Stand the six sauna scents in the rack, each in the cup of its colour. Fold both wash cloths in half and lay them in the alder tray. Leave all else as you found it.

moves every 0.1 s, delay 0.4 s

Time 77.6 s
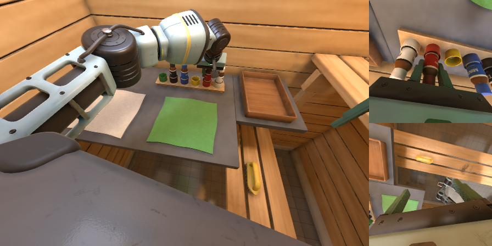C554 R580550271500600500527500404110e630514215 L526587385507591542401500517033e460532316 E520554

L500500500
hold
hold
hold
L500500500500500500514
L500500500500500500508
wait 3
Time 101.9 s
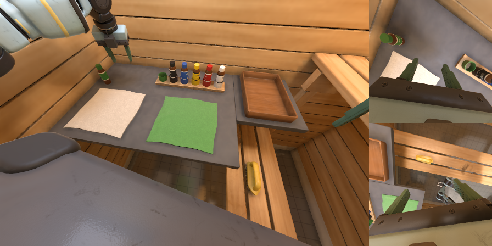C554 R580549271500600501527500404110e630514215 L426570387492598521598504519060e392524309 E520554

L477501503503481501500
L478501503503481502500e499498499
L478500503503481502500e500497499
L478500504503482501500e500498499
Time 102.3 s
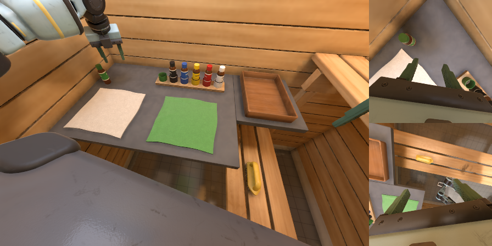C554 R580549271500600501527500404110e630514215 L416570388485596522589503545060e390524308 E520554

L477503503503482501500
L476504503503483501500
L476509502502485501500
L478511501501489500500
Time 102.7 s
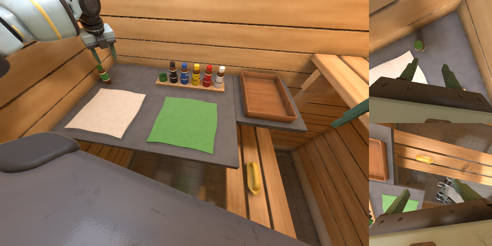C554 R580550271500600501527500404110e630514215 L406571390477595521572502569060e390525308 E520554

L483510500500493500500
L489507500500495500500
hold
L499501500
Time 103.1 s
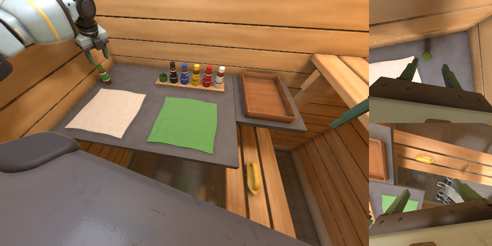C554 R580551271500600500527500404110e630514215 L396573391471594518553500585060e390526308 E520554

hold
hold
L501502500
L501506500
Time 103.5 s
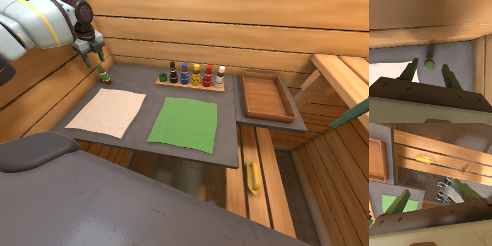C554 R580551271500600500527500404110e630514215 L391577391470594515546500589060e389528308 E520554

L501511500
L501516500
L501521500
L500524499
L500523500
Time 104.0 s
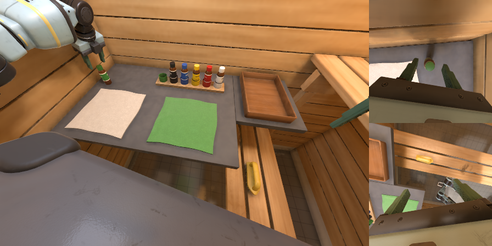C554 R580551271500600501527500404110e630514215 L391578391470594515546500589060e389528308 E520554

L500519500
L500513500
L500507500e500499500
L500503500
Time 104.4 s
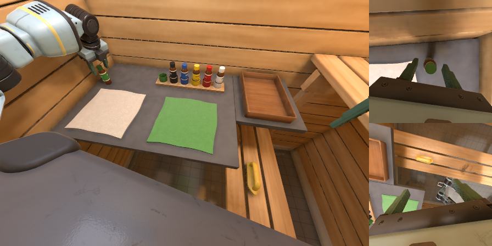C554 R580551271500600500527500404110e630514215 L392586391470594515546500589060e389532308 E520554

hold
hold
hold
hold
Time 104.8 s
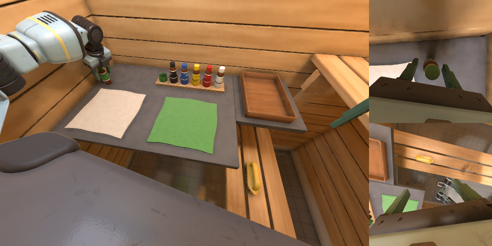C554 R580550271500600501527500404110e630514215 L392592391470594515546500589060e389533308 E520554

hold
L500500500500500501460
L500500500500500501460
L500500500500500500460
L500500500500500500460
L500500500500500500466
hold
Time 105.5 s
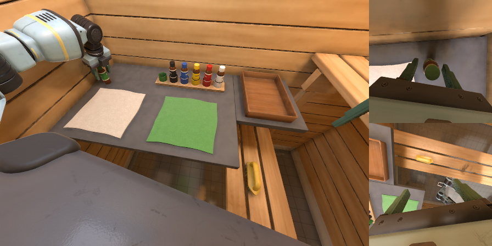C554 R580549271500600501527500404110e630514215 L392591391470594516546500589059e389532308 E520554

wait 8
L500498500
L500496500
L500491500
L500486500
L501481500
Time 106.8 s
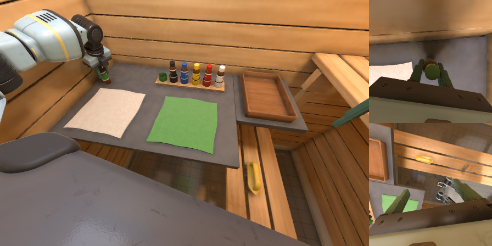C554 R580549271500600500527500404110e630514215 L392591391469594516546500589033e389532308 E520554

L502477501500501500500
L510477501500502500500
L520479500500504500500
L531486500500506500500
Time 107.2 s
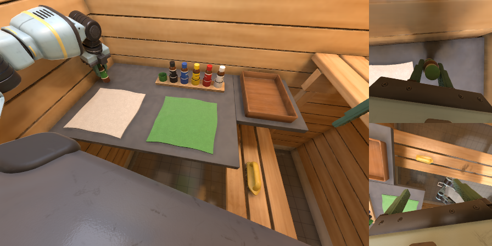C554 R580549271500600500527500404110e630514215 L392587391469594516546500589033e389531308 E520554

L539493500500507500500e511494506
L543497501500508500500e514494507
L543498501500508500500
L542499501500508500500
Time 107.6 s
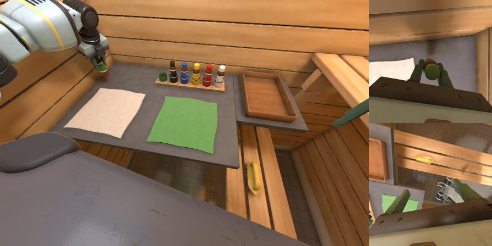C554 R580549271500600500527500404110e630514215 L397578391470594517550500587033e391527309 E520554

L543497501500509500500
L543496501500509499500
Re500501500 L544495501500508500500e522495508
L543496500500508500500e523494508
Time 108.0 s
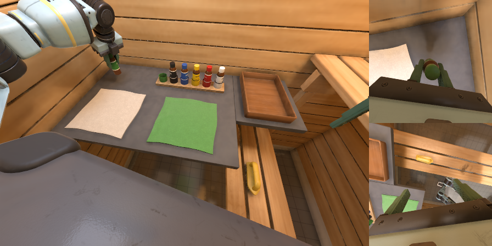C554 R580551271500600500527500404110e630514215 L416578392472594520560500580033e397527312 E520554

L543496500500508500500
L542497500500508500500
L542499500500508500500
L539499501500508500500
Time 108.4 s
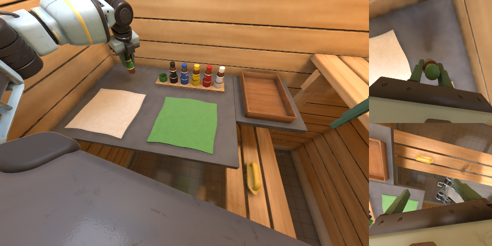C554 R580550271500600500527500404110e630514215 L434576392475594524569500572033e406525316 E520554

L535499501500507500500
L529503502500505499500
Re500500500 L523508502500503499500e519501503
L517510502
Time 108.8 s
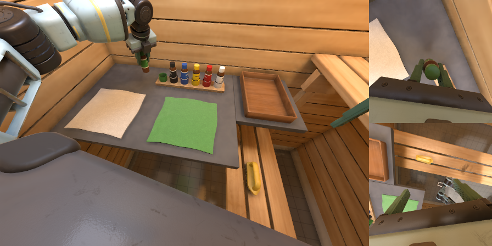C554 R580550271500600500527500404110e630514215 L450575392478594526576500564033e414525318 E520554

L512508502
L508507502
L504504502
hold
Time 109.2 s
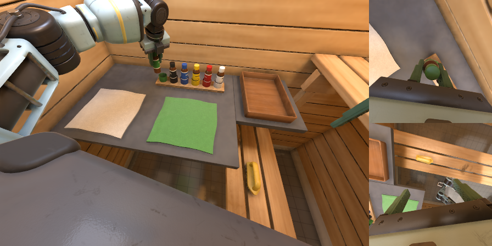C554 R580550271500600500527500404110e630514215 L464577393480594527581500558033e425526320 E520554

L500500500
hold
hold
hold
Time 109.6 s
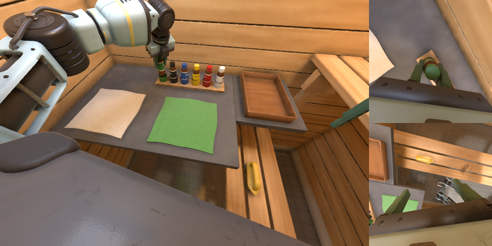C554 R580550271500600500527500404110e630514215 L467580394481594527581500558033e428527320 E520554

L501501499
L501503499
L501504500
L501505500
L501505500
L500505500
L500504500
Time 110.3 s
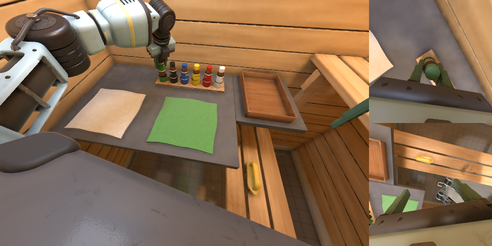C554 R580550271500600500527500404110e630514215 L467581394481594528581500558033e428528320 E520554

L500504500
L500505500
L500505500
L500505500
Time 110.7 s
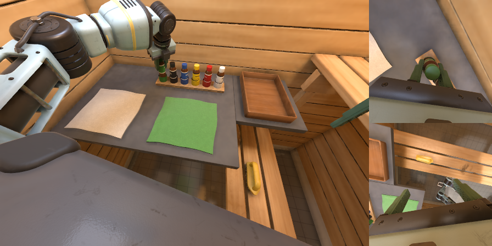C554 R580550271500600500527500404110e630514215 L467583394480594527581500558033e428529320 E520554

L500505500
L500505500
L500505499
L500505499
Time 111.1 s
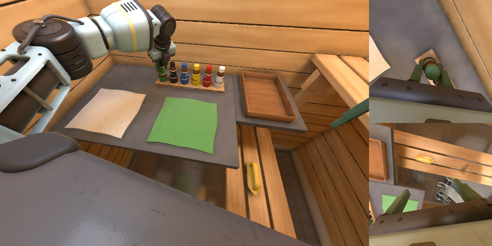C554 R580550271500600500527500404110e630514215 L467585394481594528581500558033e428530320 E520554

L500504500
L500503500
hold
L500502500
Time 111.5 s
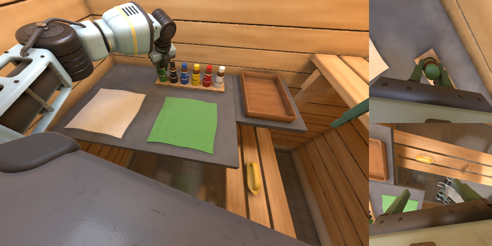C554 R580550271500600500527500404110e630514215 L467588394481594527581500558033e428531321 E520554

hold
hold
L500500500
hold
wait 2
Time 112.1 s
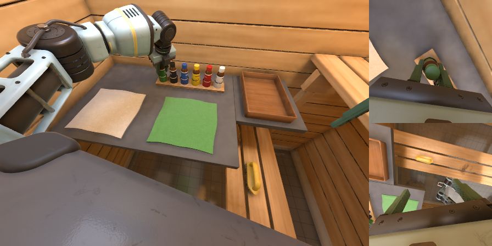C554 R580550271500600500527500404110e630514215 L467588394480594528581500558033e428532321 E520554

L500500500500500500514
L500500500500500500513
hold
hold
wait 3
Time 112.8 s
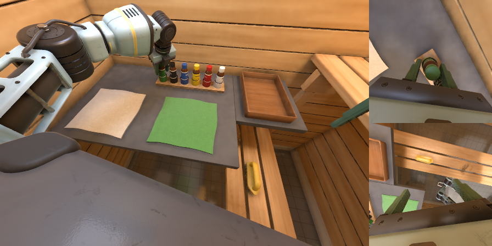C554 R580550271500600500527500404110e630514215 L467588394480594528581500558046e428532321 E520554

hold
L500498500
L500495500
L500488500
L500482500
L499476497
L499474493
L498475486
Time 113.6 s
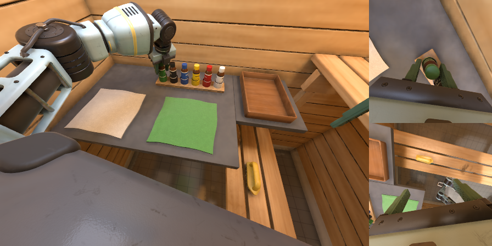C554 R580550271500600500527500404110e630514215 L467587394480594528581500558046e428531321 E520554

L498478480
L497483480
L497488483e486489496
L498492488
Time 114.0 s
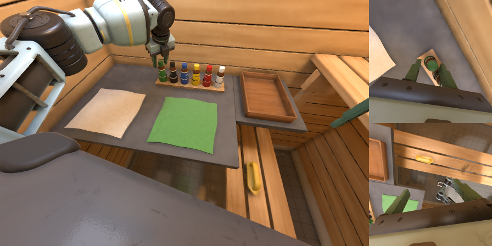C554 R580550271500600500527500404110e630514215 L467577392481594528581500558046e426527320 E520554

L499495492
hold
hold
hold
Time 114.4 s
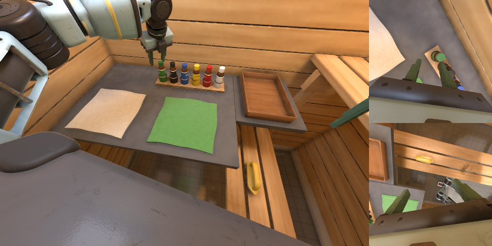C554 R580551271500600501527500404110e630514215 L466570384481594528581500558046e419523319 E520554

hold
hold
L501500500
hold
hold
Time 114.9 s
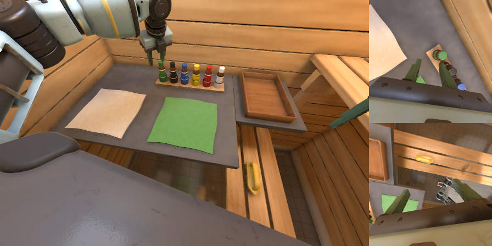C554 R580551271500600500527500404110e630514215 L466569383480594528581500558046e417522318 E520554

hold
R500498500e501504503 L500498500e500504500
R500492500e501509508 L500491500e501509502
R500484500e501509511 L500483500501500500500e502509502
R500477500501500500500e500504512 L500476500e504505501
R500471500e498497512 L500470500e507498500
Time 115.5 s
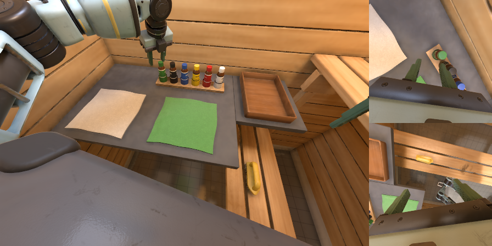C554 R580551271500600500527500404110e630514215 L466569383480594528581500558046e418522318 E520554

R500473500e497493509 L500473500e508494499
R500477500e497490507 L500476500e507491498
R500479500e497489505 L500478500e506490497
R500479500e497488504 L500479500e507491497
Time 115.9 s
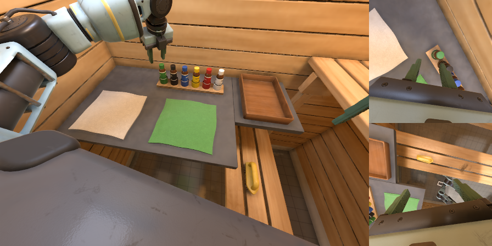C554 R580549273500600501527501404110e631522220 L467567384481594529582499558046e419530320 E520555

R500481499e497486502 L500481500e508493497
R500484500e497485500 L500485500e508495496
R500488501e498483497 L501490500e509496495
R500494501499500500500e498487496 L500497500e510502495
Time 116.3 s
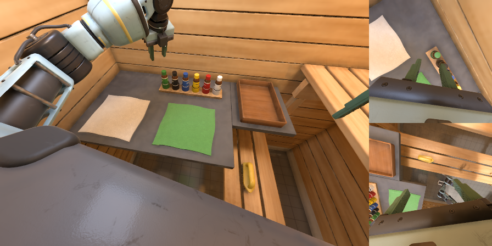C554 R581548276500600502526502404110e630528227 L468566387481594528582499558046e424537322 E520554

R500501500 L500503500499500501500e508507497
hold
hold
R500496500
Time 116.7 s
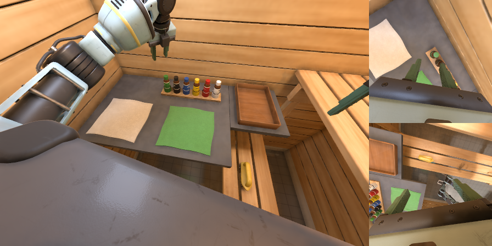C554 R583550279500600502527501404110e631532230 L469569391481594528581499558046e428543324 E520554

R500498500500500500460 L500498500500500500509
R499501501500500500460 L500501499
R497503503500501500460e499496501 L501502497500499499500
R492507507500502500463e498493503 L501505492500497498500
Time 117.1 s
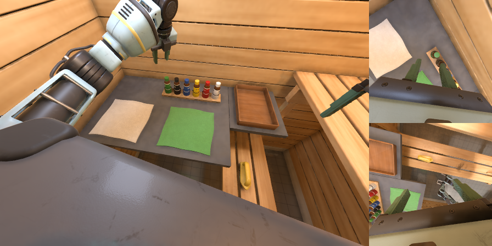C554 R583553280500600501527500404110e631533231 L469572391480594528581500558046e430547324 E520554

R488511511500503500500e496492507 L501507488499495498500
R483517516500504500500e494492512 L502511483498492497500e492507499
R479522521500505500500e492490517 L503514479497490496500e488506499
R475525524500506500500e488493522 L504517476497489496500e485505499
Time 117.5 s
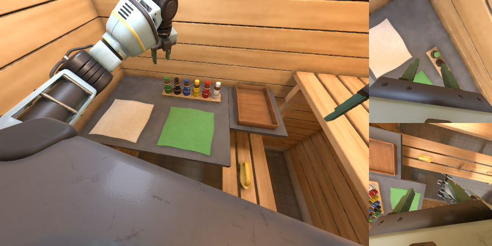C554 R582554281500600500526500403077e631533231 L469572391480594527581500558055e430548324 E520554

R473525525501507500500 L505517474497488495500e485503498
R473527526501507500500 L505518473497488495500e484502497
R473527525500507500500 L505517474497488495500e484500497
R472528525500507500500 L504519473496488495500e484499497
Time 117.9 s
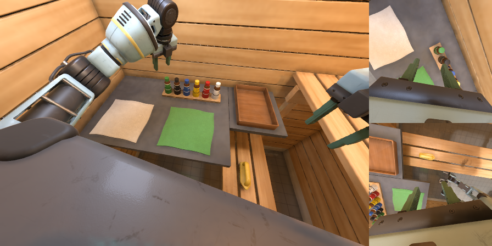C554 R575561288500600500520500402054e628529236 L470577384482596523574498567055e426551324 E520554

R472528527501507500500 L504519473496488495500e484498497
R472527527501507500500 L504518473497488495500e485496497
R472528526500507501500 L505519473497488495500e486499497
R473528525500507501500 L505517474496488495500e488505496
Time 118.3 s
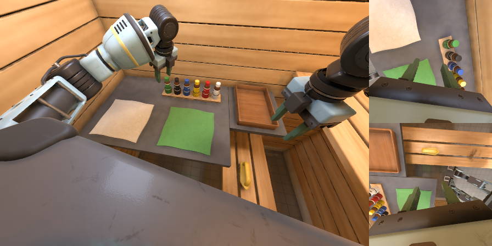C554 R564572298501600500510500401054e621531248 L473585373485597516561496579055e419552323 E520554

R473529525500507500500 L505518474496488495500e490511496
R472527525501507500500 L505519473497488495500
R472528525501507500500 L504521473497488495500
R474530524501506500500e470521517 L505523475497489495500
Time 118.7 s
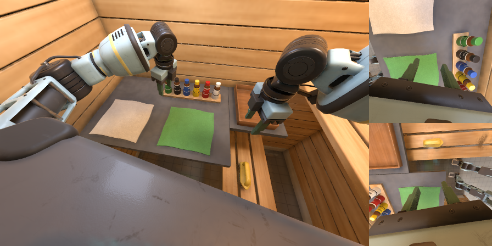C554 R552584310500600500500500400054e611536260 L475593361489599510546496589055e413551321 E520554

R476534521500505500500 L506528477497491496500
R480537518 L505532481498493497500
R484538515501502500500 L504533486499496498500
R488534512 L504529491499498499500
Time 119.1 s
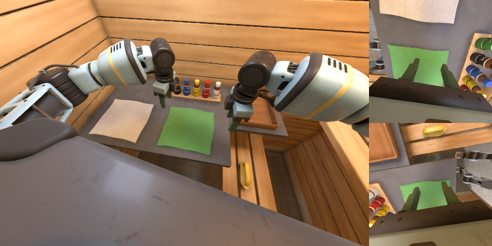C554 R540596320500600500489500401054e598542270 L477601349495600504529498596055e408556319 E520554

R491528508 L503523495
R495521505 L502517497
R497513503 L501511498
R498506502 L500506499
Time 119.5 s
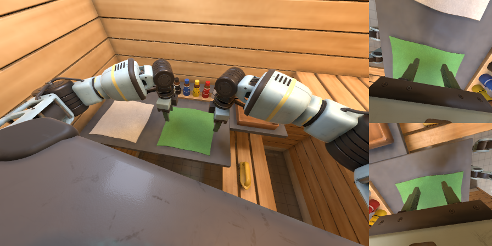C554 R531612328500600499484499401054e586552275 L479614341500600501518499598055e406564316 E520554

R499503500 L500502500
hold
hold
hold
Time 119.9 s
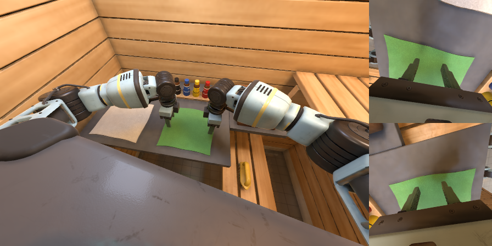C554 R528622331500600500483500401054e581557276 L480622340500600500518500598055e407568315 E520554

R500500500 L500501500
R500502500 L500503500
R500505500 L500506501
R500508500 L500508501
R500509501 L500509501
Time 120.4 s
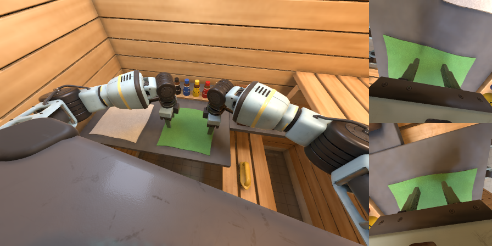C554 R528622331500600500483500401054e581558276 L480623340500600500518500598055e407568315 E520554

R500509501 L500509501
R500509500 L501509501
R500508500 L501508500
R501506500 L500506500
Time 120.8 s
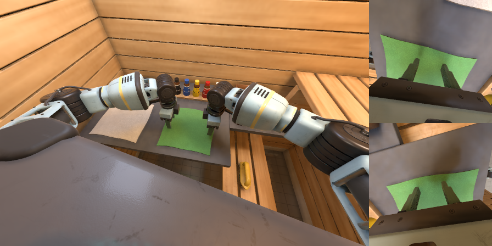C554 R528624331500600500483500401054e581559276 L480625340500600500518500598055e407569315 E520554

R501504500 L500504501
hold
hold
hold
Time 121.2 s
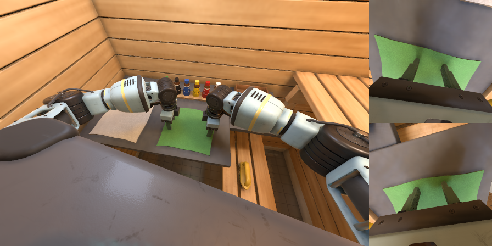C554 R528628331500600500483500401054e580561276 L480629340500600500518500598055e408570314 E520554

R500501501 L500501500
R500502501 L500502500
R500503500 L500503500
R500503500 L500503500
hold
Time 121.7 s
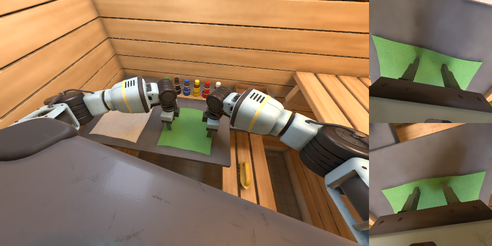C554 R528629331500600500483500401055e580561276 L480630341500600500518500598055e408571314 E520554

R500503500 L500503500
hold
R500504500
L500504500
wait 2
R500503500499501500490 L500503500500500500490
R500503500499501500490 L500503500500500500490
R500504500500500500490 L500503500500500500490
R500503500 L500503500500500500493
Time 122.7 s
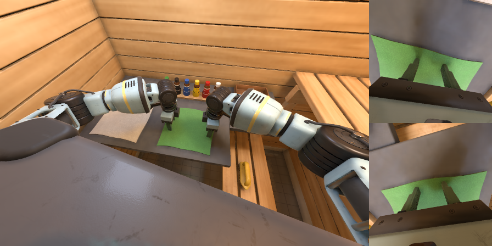C554 R528630332500600500483501401054e580562276 L480630341500600500518500598055e408571314 E520554

hold
hold
R500504500
hold
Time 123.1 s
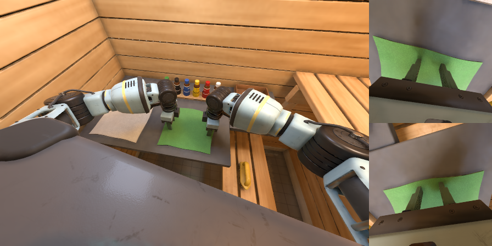C554 R528630332500600500483500401041e580562276 L480630341500600500518500598041e408571314 E520554

R500504500500500500504
L500504500500500500504
hold
R500504500499500500497
L499503500500500500497
hold
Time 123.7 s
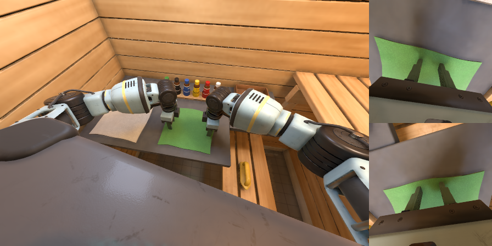C554 R528630332500600501483501401044e580562276 L480630341500600500518500598040e408571314 E520554

hold
hold
R500503499500500500490 L500504500499500500490
R500503499500500500490 L500504500500500500490
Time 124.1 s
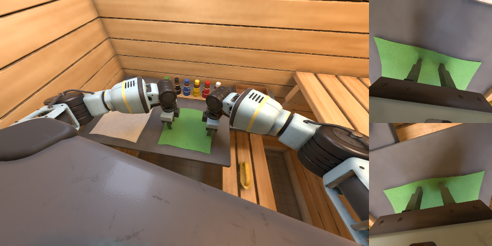C554 R528630332501600500483500401042e579562276 L480630341500600501518499598041e408571314 E520554

R500504500500500500493 L500503501500499500494
hold
hold
hold
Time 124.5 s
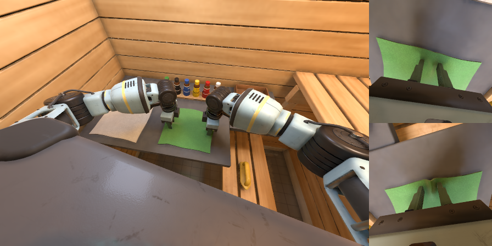C554 R528630332501600500483500401033e579562276 L480630341501600500518500598032e408571314 E520554

R500501501 L500501501
hold
L500501501500500500504
R500501500500500500505
hold
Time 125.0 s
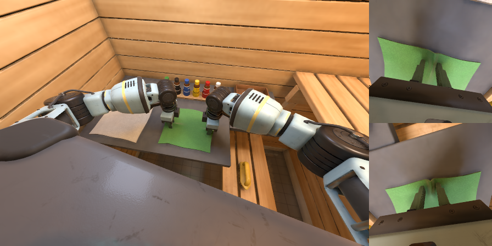C554 R528630332501600500483500401027e579562276 L480630341501600500517500599027e408571314 E520554

R500501500500500500496 L500501500500500500497
R500502500 L500502500
R500503500 L500503500
R500503500
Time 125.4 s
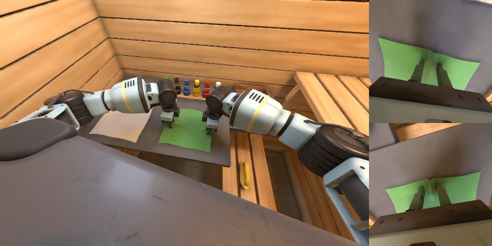C554 R528630332501600500483500401031e579562276 L480630341501600500517500599031e408571314 E520554

R500503500 L500503500
hold
R500504500500500500504 L500504500
hold
R500504500500500500497
hold
